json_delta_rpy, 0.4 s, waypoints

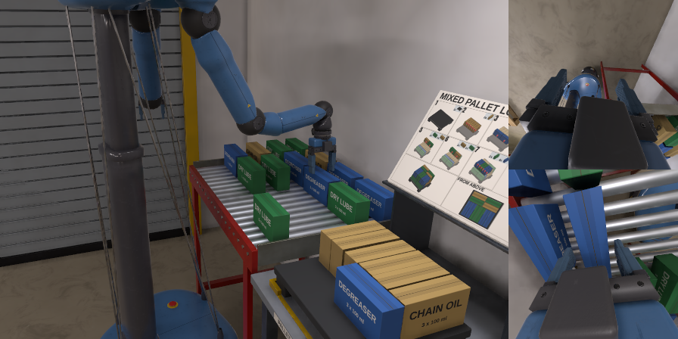R 570 -240 116, -2 -9 -100, -98 21 0, 76. L 252 658 184, 0 0 -100, 94 -34 0, 94. Base. Camera -542 -1395 687, 53 77 -34, 83 -56 1

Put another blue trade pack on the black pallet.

{"right": {"position": {"x": 0.7, "y": -0.2, "z": -26.9}, "rotation": {"roll": 0.1, "pitch": -0.2, "yaw": 0.2}}, "left": {"position": {"x": -0.2, "y": -0.2, "z": 0.2}}, "base": {"forward": 0.1, "left": 0.0, "turn_left": 0.0}}
